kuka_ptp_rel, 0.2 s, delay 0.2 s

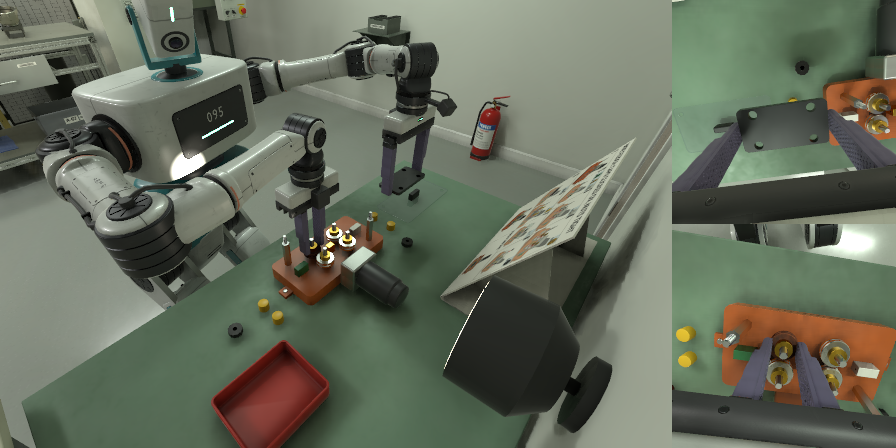R joints 94 22 -87 106 -86 93 -79, 393 -42 65, 0 -1 -100, 29 96 -1, 32. L joints 101 32 -85 81 -83 102 34, 522 175 146, 0 0 -100, -29 -96 0, 111. Torso joints 242. Base. Camera 692 -508 575, -35 69 -64, 89 45 -1

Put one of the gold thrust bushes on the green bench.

R: PTP_REL {A1 0.00, A2 -0.04, A3 0.00, A4 -0.07, A5 0.01, A6 0.02, A7 -0.03}
R: GRIP(17.7)
L: GRIP(101.5)
